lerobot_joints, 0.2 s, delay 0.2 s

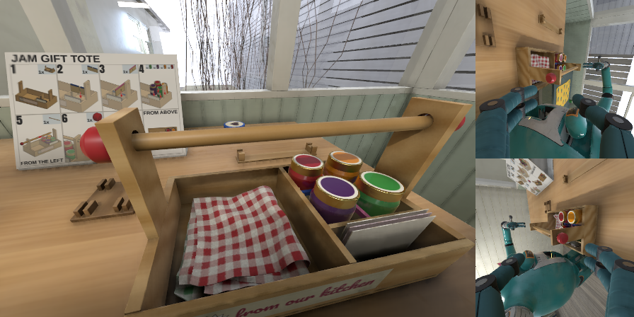R joints 52 105 -61 87 -11 87 -105, 349 -393 249, -1 89 -46, 0 -46 -89, 92, tips 0 -55 145, 12 54 146, -12 54 147. L joints 36 94 -30 120 -28 55 -74, 342 190 249, 1 -88 -47, -1 -47 88, 54, tips 0 36 145, 12 -35 147, -12 -35 147. Torso joints 489. Base. Head -10 30. Camera 197 -16 232, 85 -15 -50, -17 -99 0
{"right_j1.pos": 51.7, "right_j2.pos": 105.1, "right_j3.pos": -61.3, "right_j4.pos": 87.0, "right_j5.pos": -10.8, "right_j6.pos": 86.9, "right_j7.pos": -105.5, "right_grip.pos": 73, "right_thumb_x.pos": 0.0, "right_thumb_y.pos": -55.4, "right_thumb_z.pos": 145.1, "right_index_x.pos": 11.5, "right_index_y.pos": 54.3, "right_index_z.pos": 146.4, "right_middle_x.pos": -11.5, "right_middle_y.pos": 54.2, "right_middle_z.pos": 146.6, "left_j1.pos": 36.3, "left_j2.pos": 94.1, "left_j3.pos": -29.5, "left_j4.pos": 119.5, "left_j5.pos": -27.8, "left_j6.pos": 55.1, "left_j7.pos": -74.0, "left_grip.pos": 42, "left_thumb_x.pos": 0.0, "left_thumb_y.pos": 35.9, "left_thumb_z.pos": 145.5, "left_index_x.pos": 11.5, "left_index_y.pos": -34.7, "left_index_z.pos": 146.8, "left_middle_x.pos": -11.5, "left_middle_y.pos": -34.7, "left_middle_z.pos": 146.6, "t1.pos": 489.0, "forward.pos": 0.0, "left.pos": 0.0, "turn_left.pos": 0.0, "pan.pos": -9.9, "tilt.pos": 29.9}

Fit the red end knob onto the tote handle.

{"right_j1.pos": 53.0, "right_j2.pos": 105.9, "right_j3.pos": -60.1, "right_j4.pos": 87.1, "right_j5.pos": -12.7, "right_j6.pos": 87.5, "right_j7.pos": -103.0, "right_grip.pos": 79, "right_thumb_x.pos": 0.0, "right_thumb_y.pos": -59.3, "right_thumb_z.pos": 145.1, "right_index_x.pos": 11.5, "right_index_y.pos": 58.2, "right_index_z.pos": 146.4, "right_middle_x.pos": -11.5, "right_middle_y.pos": 58.1, "right_middle_z.pos": 146.6, "left_j1.pos": 39.0, "left_j2.pos": 95.0, "left_j3.pos": -29.5, "left_j4.pos": 119.7, "left_j5.pos": -29.2, "left_j6.pos": 56.4, "left_j7.pos": -70.7, "left_grip.pos": 80, "left_thumb_x.pos": 0.0, "left_thumb_y.pos": 59.4, "left_thumb_z.pos": 145.6, "left_index_x.pos": 11.5, "left_index_y.pos": -58.0, "left_index_z.pos": 146.9, "left_middle_x.pos": -11.5, "left_middle_y.pos": -58.1, "left_middle_z.pos": 146.7, "t1.pos": 488.9, "forward.pos": 0.0, "left.pos": 0.0, "turn_left.pos": 0.0, "pan.pos": -10.0, "tilt.pos": 29.9}
